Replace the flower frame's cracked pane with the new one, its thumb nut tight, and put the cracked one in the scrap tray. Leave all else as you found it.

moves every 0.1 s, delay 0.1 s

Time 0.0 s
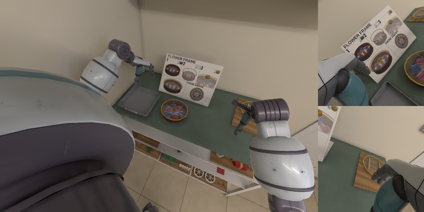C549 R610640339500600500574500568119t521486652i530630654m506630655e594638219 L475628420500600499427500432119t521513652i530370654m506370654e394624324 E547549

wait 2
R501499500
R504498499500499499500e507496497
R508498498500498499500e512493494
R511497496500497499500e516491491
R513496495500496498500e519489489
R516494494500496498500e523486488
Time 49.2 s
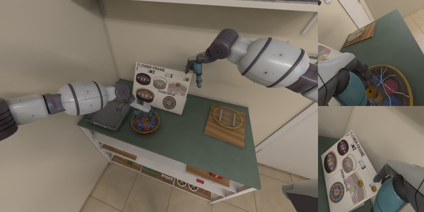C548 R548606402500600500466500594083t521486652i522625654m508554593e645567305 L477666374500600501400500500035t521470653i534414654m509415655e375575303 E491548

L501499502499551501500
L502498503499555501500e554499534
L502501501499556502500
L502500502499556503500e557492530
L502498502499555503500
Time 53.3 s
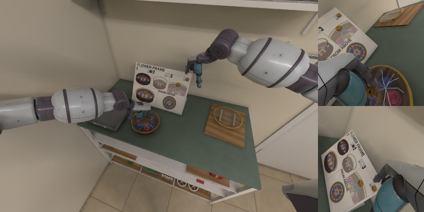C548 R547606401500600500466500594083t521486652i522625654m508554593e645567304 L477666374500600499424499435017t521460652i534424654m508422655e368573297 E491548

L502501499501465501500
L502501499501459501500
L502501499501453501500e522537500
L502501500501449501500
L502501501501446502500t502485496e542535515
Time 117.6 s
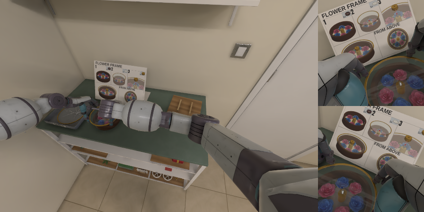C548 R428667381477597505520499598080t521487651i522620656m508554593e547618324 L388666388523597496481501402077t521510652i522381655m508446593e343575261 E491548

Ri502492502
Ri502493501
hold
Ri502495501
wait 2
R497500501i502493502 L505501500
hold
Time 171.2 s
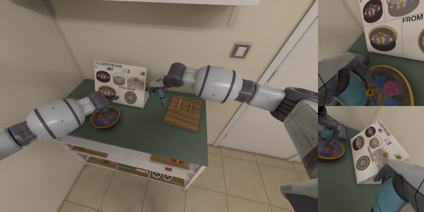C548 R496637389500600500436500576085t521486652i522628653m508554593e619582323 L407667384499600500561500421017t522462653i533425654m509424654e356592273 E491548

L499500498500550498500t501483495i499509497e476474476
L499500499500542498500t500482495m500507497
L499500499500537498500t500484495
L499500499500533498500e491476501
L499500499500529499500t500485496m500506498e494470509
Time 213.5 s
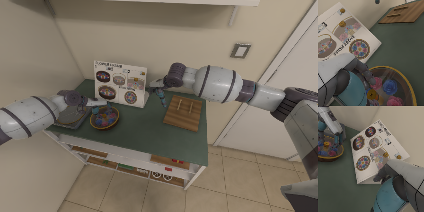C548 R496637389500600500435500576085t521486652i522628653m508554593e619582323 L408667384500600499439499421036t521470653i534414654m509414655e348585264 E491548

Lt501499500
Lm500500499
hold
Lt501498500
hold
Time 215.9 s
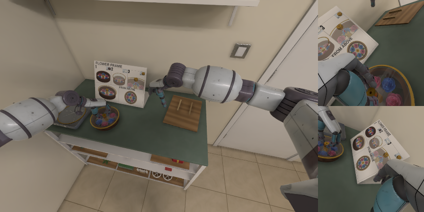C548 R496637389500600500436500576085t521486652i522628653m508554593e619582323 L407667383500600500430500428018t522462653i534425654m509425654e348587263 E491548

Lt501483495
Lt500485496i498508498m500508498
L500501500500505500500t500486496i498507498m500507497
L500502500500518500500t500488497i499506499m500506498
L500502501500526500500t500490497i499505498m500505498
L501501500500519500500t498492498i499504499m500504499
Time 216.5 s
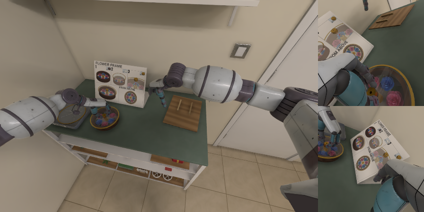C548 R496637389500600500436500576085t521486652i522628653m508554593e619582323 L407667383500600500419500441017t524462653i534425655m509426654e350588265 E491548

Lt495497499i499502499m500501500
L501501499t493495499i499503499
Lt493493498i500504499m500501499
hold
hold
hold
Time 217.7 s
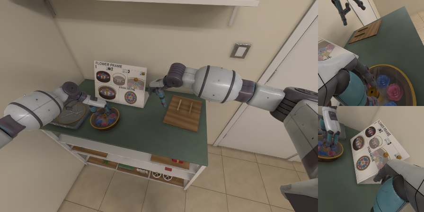C548 R496637389500600500436500576085t521486652i522628653m508554593e619582323 L407667383501600500403501475018t520463653i534423655m509426654e356591273 E491548

L499502498500501501500
Lt501493498i499505498
L500502499
Lt502494499m500500501
Lt502492498i499507498m500501500
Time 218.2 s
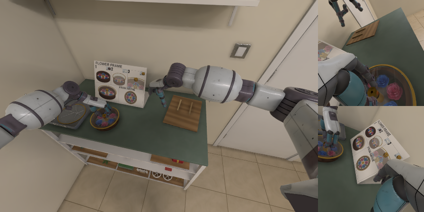C548 R496637389500600500435500576085t521486652i522628653m508554593e619582323 L407667383500600500403501477018t519463653i534423655m509426654e356591274 E491548

Lt502487497i499509498m500503499
Lt502488498i499508498
L500502499500503500500t502489498
L499502499499517500500t502490498i499507498m500502499e510498516
L499502499499527501500t502493498i499506498m500501500
L500502500499520501500t501500500i499502500m500498501
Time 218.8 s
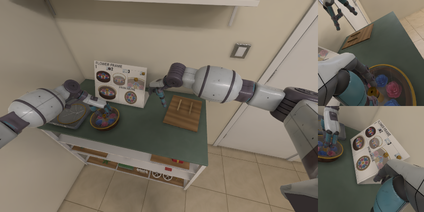C548 R496637389500600500436500576085t521486652i522628653m508554593e619582323 L407667383501600500400501492017t521462653i534422655m509427654e358591277 E491548

L500502500499508501500t499500500
Lt498498499i499504499
Li500504499m500501499
hold
Lt499495499i500505499m500502499
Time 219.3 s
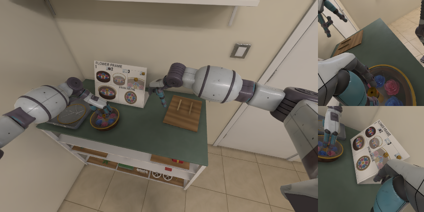C548 R496637389500600500435500576085t521486652i522628653m508554593e619582323 L407667383501600500400501504020t522464653i534422655m509425654e362590282 E491548

Lt500491498i499507498m500503499
Lt500486496i499509497m500505498
hold
Lt500487497
hold
Lt501487497
Lt501489497i498508498m500503499
Lt500492498i499507498m500501499
Lt500493499i499506499m500501500
hold
Lt500492498
Lt500494498
Lt500495499i499505499m500501500
Lt500496499m500499500
Lt501496499
Lt501497499i499504499
hold
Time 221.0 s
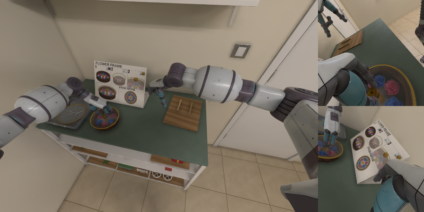C548 R496637389500600500436500576085t521486652i522628653m508554593e619582323 L407667383500600500400501504019t522464653i534423655m509426654e362590282 E491548

Lt500495499m500501500
Lt501492498i499506498m500503499
Lt501490498i499507498
hold
L498502500
Lt501492498
Li499506498
Lt501494499m500501500
hold
hold
hold
Lt501496499i499505499
Lm500501500
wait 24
L499502500500508500500
L499501501500517501500
L500501501500521501500
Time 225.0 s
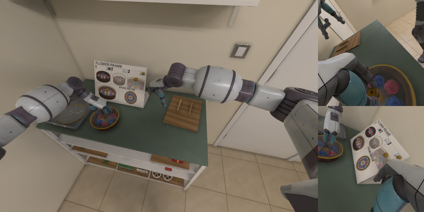C548 R496637389500600500436500576085t521486652i522628653m508554593e619582323 L407667383501600500401501512019t522464653i534422655m509427654e363590283 E491548

L501500501500520501500
L500500501499513501500
hold
L499500500500501501500t497496499m500499499
hold
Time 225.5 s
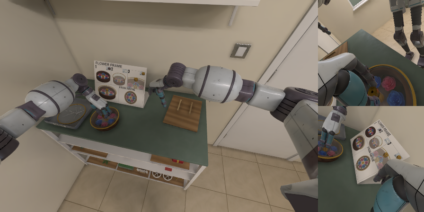C548 R496637389500600500436500576085t521486652i522628653m508554593e619582323 L407667383500600500406500535019t525464653i534422655m509427654e368590290 E491548

hold
Lt497494499i499507498m500502500
Lt497491498i499508497m499504499
Lt498490497i499509497
Lt498491498i499507498
L500500501t498493498m500502499
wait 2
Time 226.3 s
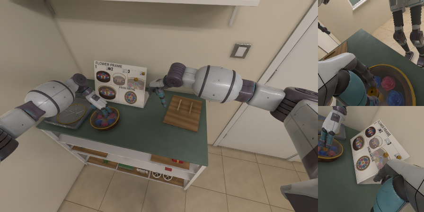C548 R496637389500600500436500576085t521486652i522628653m508554593e619582323 L407667383500600500406500535018t523463653i534422655m508427654e368590290 E491548

Lt498494499
hold
Lm500501500
Lt498495499i499506499
Lt498496499
Lt498497499i499505499m501500500
Li499504498
Lt498498499m500499500
Li499504499
Lt499497499i499505499
Lt500494498i499507498m500502499
Lt501490498i498509498m500504499
Lt501489497i498509497
Lt501487497i498510497m500504498
Lt501489497i499508497m500503498
Lt502491498i499508498m500502499
hold
Li498509497
Li498508497
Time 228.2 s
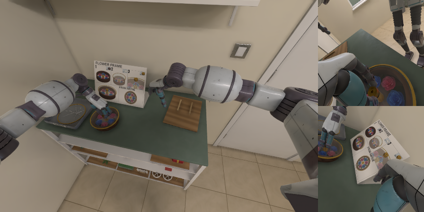C548 R496637389500600500436500576085t521486652i522628653m508554593e619582323 L407667383500600500406500535018t521463653i534423655m509427653e368590290 E491548

Lt501492499i498507498
Lt501492498i498508498
Lt502488497i498510497m500503499
Lt503479494i498515495m499508497
L500500500500504500500t503475492i497517494m499510496
L500500500500521500500t504474491i497518494e515493519
L500500500500534500500
L500500501499525501500t503476492m500506497
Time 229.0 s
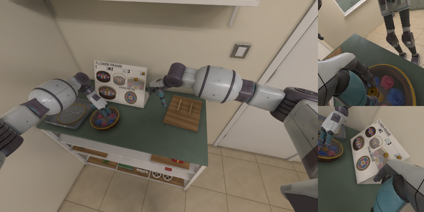C548 R497637389500600500435500576085t521486652i522628653m508554593e619582323 L407667383501600501415500552014t522461653i534422655m508431652e371589293 E491548

L500500500499510501500t502478493i498517495m500502499
Lt501480494i498516495m501500500
Lt500481494m501499501
Lt500485495i497515495m500498501
Lt499487496i498514496m500498501
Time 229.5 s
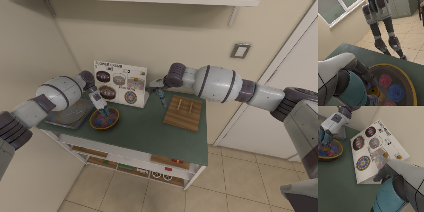C548 R496637389500600500435500576085t521486652i522628653m508554593e619582323 L407667383500600500424500565013t523460653i534421656m509433652e376587299 E491548

Lt499489497i498513496m500497501
hold
Lt500489497
Lt500489497
Li497515495
hold
Lt500487496i497516495m500501500
Lt500486496
hold
Li498515495
Li498514495
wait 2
Li498517495
Lt501485496
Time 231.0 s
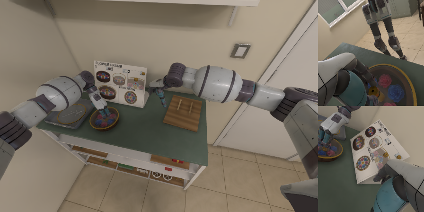C548 R496637389500600500436500576085t521486652i522628653m508554593e619582323 L407667383500600500424500565014t522461653i534421655m509431653e376587298 E491548

hold
Li497515495
Lt500487496i497514495m500499500
Lt500488497i497514496
Lt500489497i497513496m500499501
Lt500488497i497515496
hold
Lt501489497i498514496
Lt501490497i498513496m501499500
Lt500492498i499511497m501498501
Lt500493498
hold
Lt500494498i498510496
Li498510497m500499500
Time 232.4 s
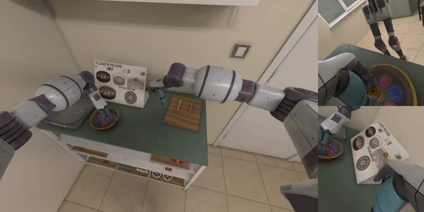C548 R496637389500600500436500576085t521486652i522628653m508554593e619582323 L407667383500600500424500565016t522461653i534422655m509429654e376587298 E491548

hold
Lt501490498i498513496m500501499
Lt501484496i497516495m500504498
Lt502483495i497517494
Li497518494m499504498
Lt502484496i498515495m499503499
Lt502486496
Lm500501500
Lt501487496
Lt501488497i497514496m501499500
Lt501489497i497513496
Lt501490498m500499501
Lt501491498
hold
Lt501491498i498512497
Lt501492498i499511497m501498500
Lt501493498
Lt501494498i499510497
Lt501495499
Lt501494498
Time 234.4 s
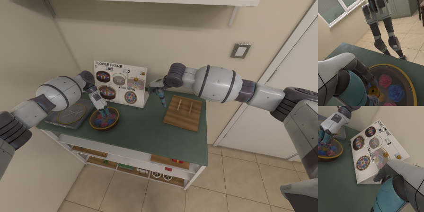C548 R496637389500600500436500576085t521486652i522628653m508554593e619582323 L407667383500600500424500565016t522461653i534422656m509429654e376587298 E491548

Lt501490498i497514496m499501500
Lt501489497m499502500
Lt502487497i497515495m500503499
Lt502488497i498513496m500502499
Lt502489497m500501499
Lt501492498i498509497m500501500
Lt500497499i499503499m500500501
Lt500501500i499500500m500499500
Li500499500
Lt500501500m500499500
Lt500501500m500499500
Lt500503500i500498500m500496500
Lt500506500i500495499m500489500
Lt500508500i499492499m500483500
Lt500505500i499495499m500487501
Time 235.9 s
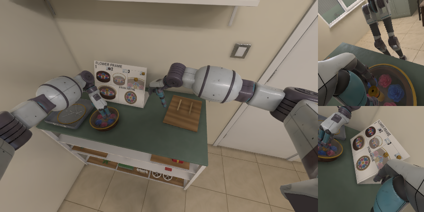C548 R496637389500600500436500576085t521486652i522628653m508554593e619582323 L407667383500600500424500565024t521465653i534418655m509424654e376587298 E491548

Li500499500m500495501
Lm500501501
hold
L499500499
L499500498
L498500497
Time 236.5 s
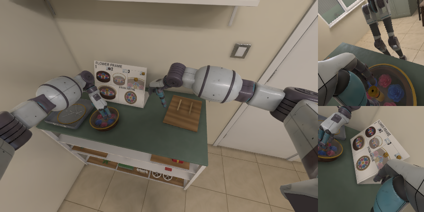C548 R496637389500600500435500576085t521486652i522628653m508554593e619582323 L407667383500600500424500565036t521470653i534414655m509414655e376587298 E491548

hold
L499499499
hold
hold
hold
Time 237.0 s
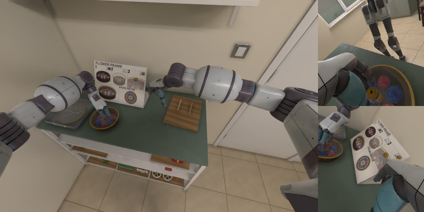C548 R496637389500600500436500576085t521486652i522628653m508554593e619582323 L407667382500600500424500565036t521470653i534414655m509414655e375587297 E491548

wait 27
Li500501500m500501500
Lt500496500i500505500m500504500
Lt500493500i500508500m500508500
Lt500490500i500506500
Lt500496500i500506500m500506500
Lt500499500i500505500m500505500
Lt501491497i499506498m500504498
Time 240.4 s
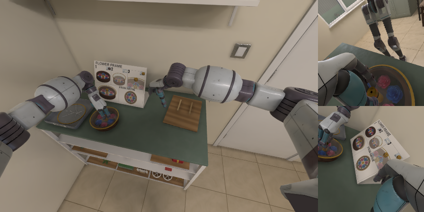C548 R496637389500600500436500576085t521486652i522628653m508554593e619582323 L407667382500600500424500565021t521463654i534421655m509422655e375587297 E491548

Lt502480494i498510496m500508496
Lt503476492i498511496m500509495
Lt503477493i498513496m499510496
Lt503477493m499510496
L500499499500509500500
L500500499500523500500t504476492i498514496
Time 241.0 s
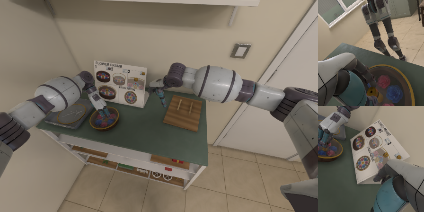C548 R496637389500600500435500576085t521486652i522628653m508554593e619582323 L407667382500600500424500565017t521461653i534423655m508425654e375587297 E491548

L500500500500524500500m500510496
Lt502474491i497516495
L500499500499503501500
Lt498478493i497515495m500507497
Lt499475491i497516494m500509496
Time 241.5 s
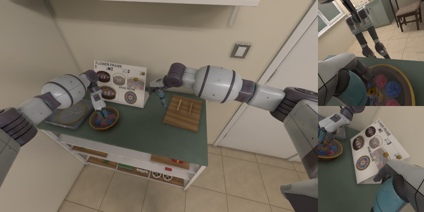C548 R496637389500600500436500576085t521486652i522628653m508554593e619582323 L406667382500600500443500582016t524460653i534422655m509426654e379586302 E491548

hold
Lt498476491m500508496
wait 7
Lt497476491m499509496
hold
hold
hold
hold
Lt498483494i499512496m500506497
Lt499495499i500503499m500502499
Lt500501500i500499500m500499500
hold
Li499499500m500499500
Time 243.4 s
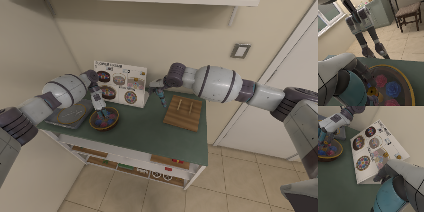C548 R496637389500600500436500576085t521486652i522628653m508554593e619582323 L407667382500600500443500582019t523462653i534420655m508425654e380586302 E491548

Lt500500499m500499500
Lt500503500i499497500m500496500
Lt499507500i500493499m500490500
Lt499512500i500490499m501487500
Lt499512501i500490500m501487501
Lt499512500i500490500m501489500
Lt500509500i500492500m500490500
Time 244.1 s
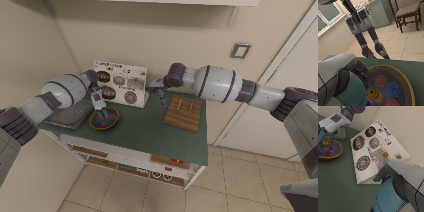C548 R496637389500600500436500576085t521486652i522628653m508554593e619582323 L407667382500600500443500582043t522473653i533410654m509411654e380586302 E491548

Lt500506500
hold
hold
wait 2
L500498500
L500495500
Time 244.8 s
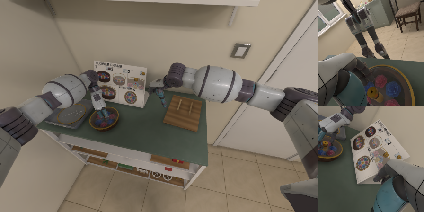C548 R496637389500600500435500576085t521486652i522628653m508554593e619582323 L407667382500600499443500582061t521482653i533402654m509401654e380586302 E491548

L500490500
L500486499e492491499
L501480498e489489497
L502473496e488489495
L504464495e486487493
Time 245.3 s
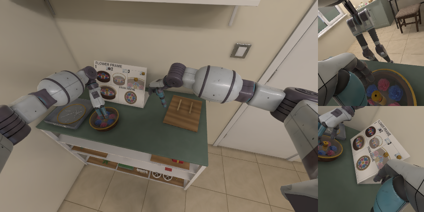C548 R497637389500600500435500576085t521486652i522628653m508554593e619582323 L407659381500600500443500582061t521482653i533402654m509401654e376583301 E491548

L505458493e485485492
L506458491e485485492
L505460492e486479494
L504470494e489478497
L502481496e493485498
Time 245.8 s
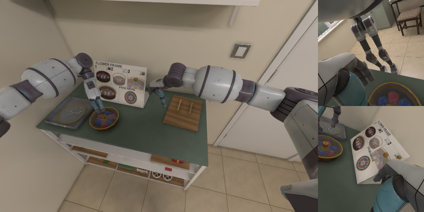C548 R496637389500600500436500576085t521486652i522628653m508554593e619582323 L409638377499600500443499582061t521482653i533402654m509401654e368575298 E491548

L501493498e497495499
Le499499500
hold
hold
L500499500
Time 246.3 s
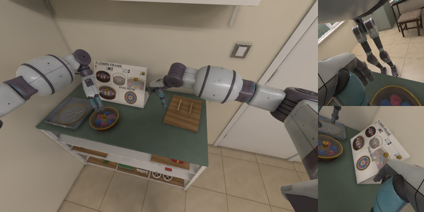C548 R497637389500600500435500576085t521486652i522628653m508554593e619582323 L410635376500600500443500582061t521482653i533402654m509401654e367570297 E491548

hold
hold
hold
hold
hold
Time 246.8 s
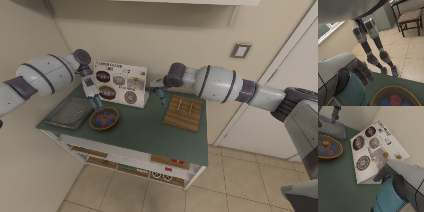C548 R497637389500600500436500576085t521486652i522628653m508554593e619582323 L410634376500600500443500582061t521482653i533402654m509401654e367570297 E491548

hold
hold
hold
hold
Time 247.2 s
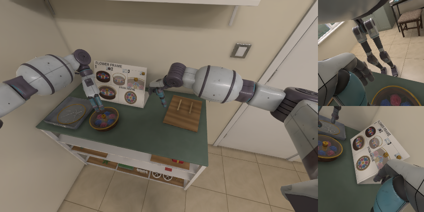C548 R497637389500600500436500576085t521486652i522628653m508554593e619582323 L410634376500600500443500582061t521482653i533402654m509401654e367570297 E491548

hold
hold
hold
hold
hold
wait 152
done
